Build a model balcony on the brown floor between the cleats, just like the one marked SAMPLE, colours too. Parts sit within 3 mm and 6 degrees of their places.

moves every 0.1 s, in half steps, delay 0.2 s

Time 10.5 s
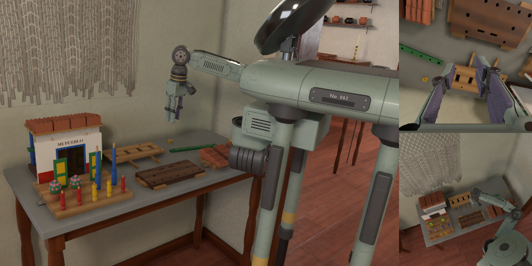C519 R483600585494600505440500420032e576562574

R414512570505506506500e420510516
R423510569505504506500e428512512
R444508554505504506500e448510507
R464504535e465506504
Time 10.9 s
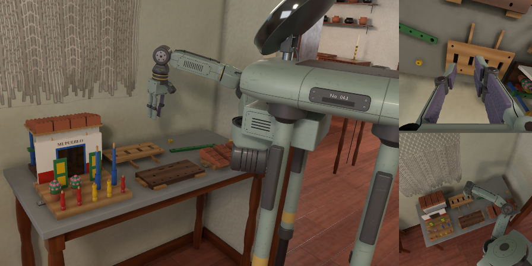C519 R463602598491599507436500423030e557563578

R482502520
hold
hold
hold
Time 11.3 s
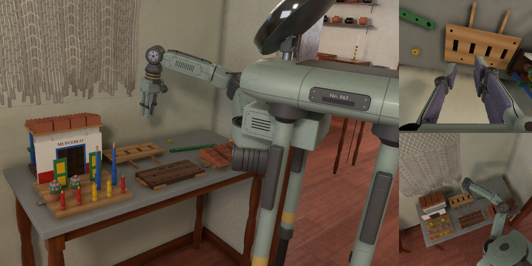C519 R457603604490599509436500424030e548565579

hold
hold
R500486487500504500500
R498474472498512499500
R497470447498522499500
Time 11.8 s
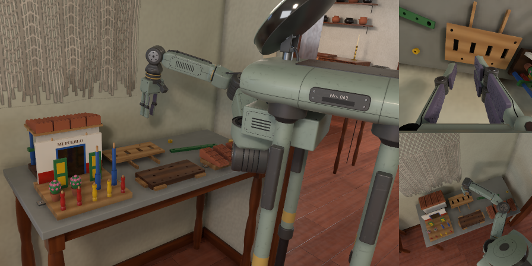C519 R457603604489599509435500424030e549565579

R499476427496532499500e495492496
R501488413496538499500e499496498
R501498408496540499500e500488494
R500506404496542501500e500484492
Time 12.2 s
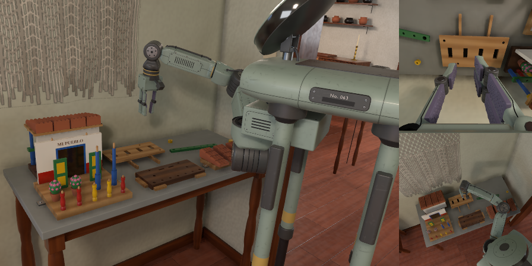C519 R456597592491599509423499436030e548562578

R499510406494540500500e491504502
R501516408494540500500e486508504
R501520408494540498500e486496498
R501520406494540498500e479500500
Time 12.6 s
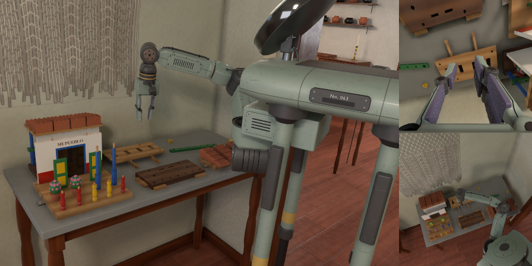C519 R457598575493599509409498458030e548560577

R499522408494540500500e472512504
R496524409494542500500
R494524410494540498500e463506499
R494524410494540498500e454512501
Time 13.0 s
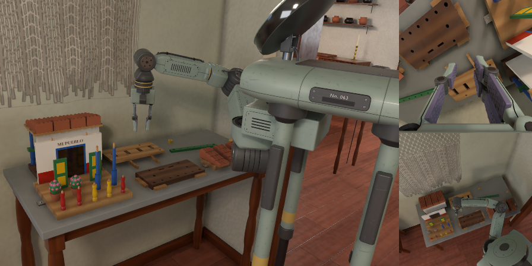C519 R457602556496600507401497486030e544561577

R490528407494542500500
R488528409494542500500e450506493
R486528408494542500500e442514493
R485530412494540500500
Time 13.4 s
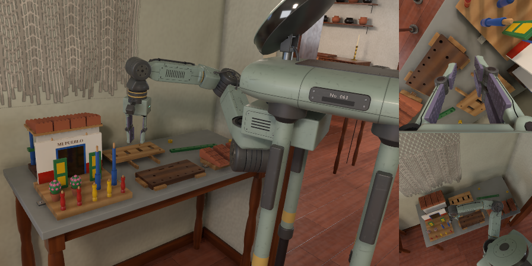C519 R455608535499600505402498519030e535561576

R483534418496540499500
R483540424496538499500
R484542435496534501500
R487540459496522501500
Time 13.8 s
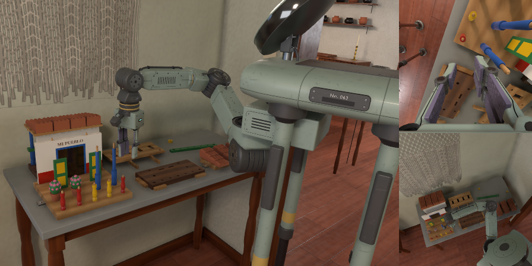C519 R453614519500600502410499543030e523562573

R494534477498510501500e488492490
R498522491e502488494
hold
hold
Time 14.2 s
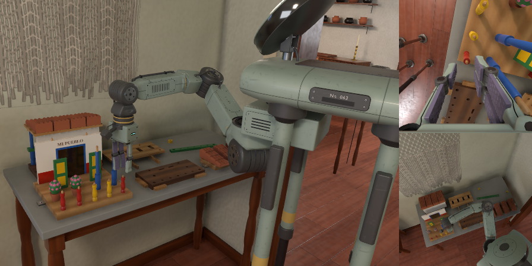C519 R450623509500600500418500558030e517561570

hold
R497510503
R494522505
R495544503e494506500
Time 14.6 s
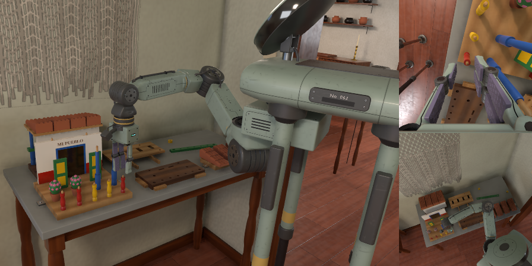C519 R450623509500600500418500558030e517560570

R498560501e495496496
R500562500e495492494
R500550500e497492495
R500528500e499494496
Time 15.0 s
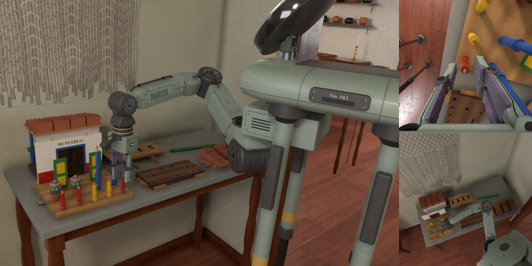C519 R449633510500600500418500558030e516561570

hold
hold
R500500500500500500470
hold
hold
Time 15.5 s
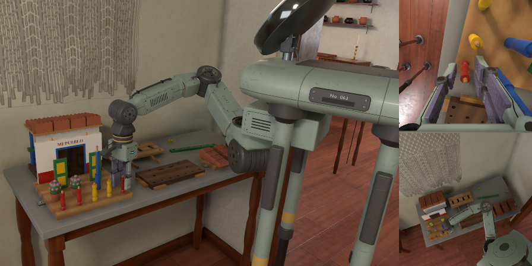C519 R449638510500600500418500558030e515559569

hold
hold
hold
hold
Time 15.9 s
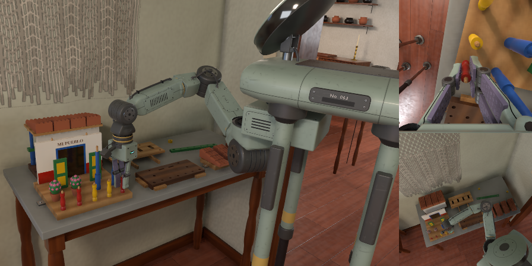C519 R449638510500600500418500558013e515559569

hold
hold
hold
R500480500
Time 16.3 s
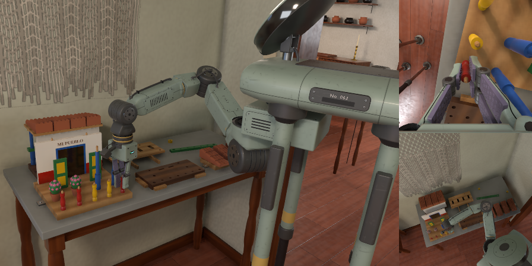C519 R449638509500600500418500558012e515559569

R505462504e513500506
R520450517500504500500e533504516
R540452535500506500500e556504523
R564456553500510500500e583512536
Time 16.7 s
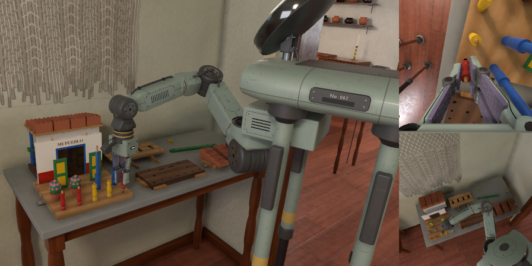C519 R450633510500600500418500558012e516559569

R579468564501510498500e599524540
R587478572501512498500e613522534
R588482575501510498500e623516522
R589484573501510498500e626514511
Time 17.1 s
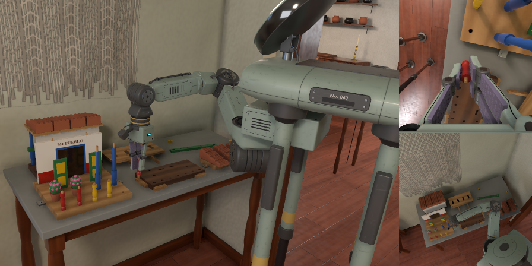C519 R463625521499600500422499563012e532562576

R591486573501510498500e627520503
R589490573499512498500e626518492
R589494573499512498500e625512479
R589500573501510498500e621518472
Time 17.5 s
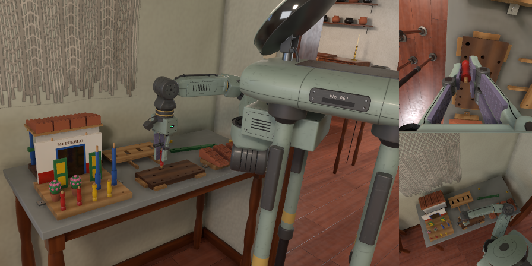C519 R479622535499600500427499568012e558566579

R591506573501510498500e618532469
R584516569501510498500e603540469
R572524559501510498500e585538469
R549532540
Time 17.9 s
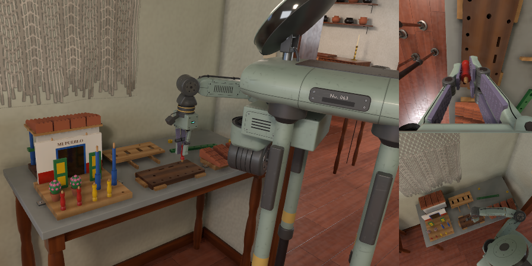C519 R500622551499600499433500574012e584571574

R529532521
R510520509
hold
hold
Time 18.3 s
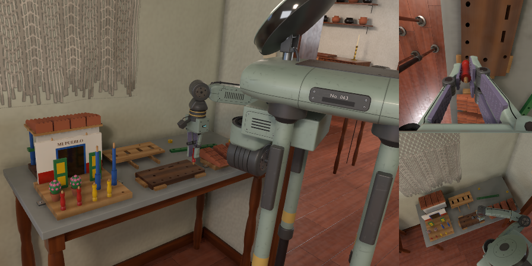C519 R508628559500600500436500577012e597578570

R501500498500502500500
hold
hold
R498516501
R495528503
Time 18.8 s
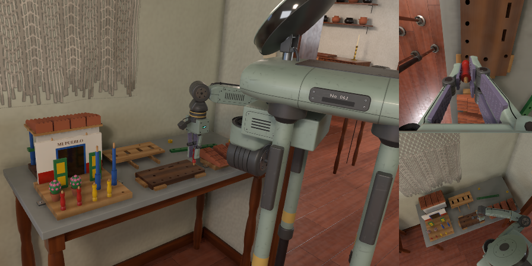C519 R509628559500600500436500577012e598578570

R495532503
R498524501
R500518500
R500516500
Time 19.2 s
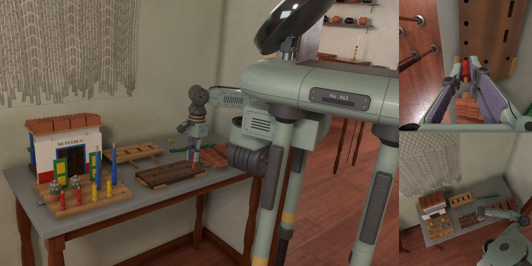C519 R508633559500600500436500577012e597580571

R500518500
R500520500
R500514500
hold
